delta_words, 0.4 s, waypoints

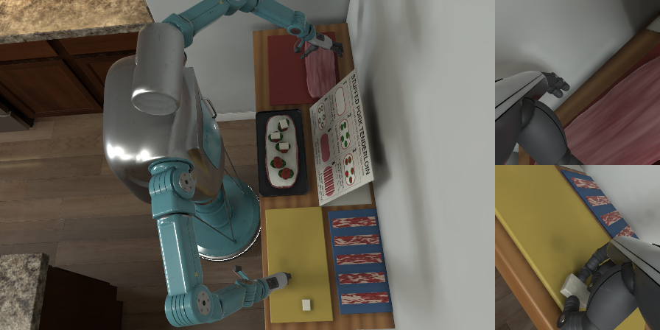R -39 1502 171, 0 100 0, 94 0 33, 12, tips 17 27 106, 18 64 108, 6 43 72. L 173 1436 1070, 0 100 0, -100 0 -1, 96, tips 15 32 111, 21 -125 112, 4 -125 113. Base. Camera 2367, -9 92 38, 100 9 0

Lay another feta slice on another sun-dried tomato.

R up 12 close 12t500506498i501493498m500500496 L right 0t499501499m500500500 B500500500
